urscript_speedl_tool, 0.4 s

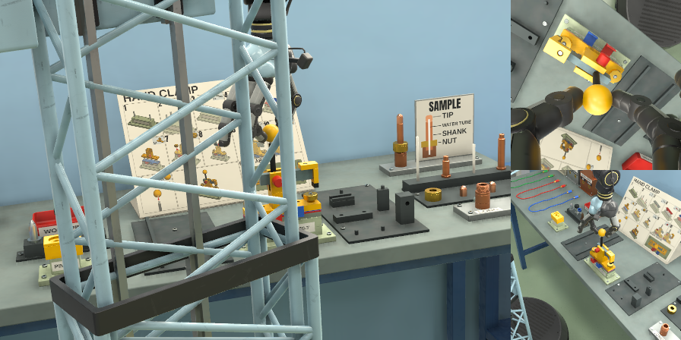R 6 358 1508, -2 100 -1, -72 -2 -70, 28, tips 0 -25 175, 30 94 176, 0 26 177, -30 94 176. Camera 585, -2 28 96, 100 7 0

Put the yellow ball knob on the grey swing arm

speedl(in_tool([0.002, 0.003, -0.001, 0.03, -0.05, 2.09]), a=5)
rq_move(233)
set_thumb([0.000, 0.000, 0.000])
set_index([0.000, 0.000, 0.000])
set_middle([0.000, 0.000, 0.000])
set_ring([0.000, 0.000, 0.000])
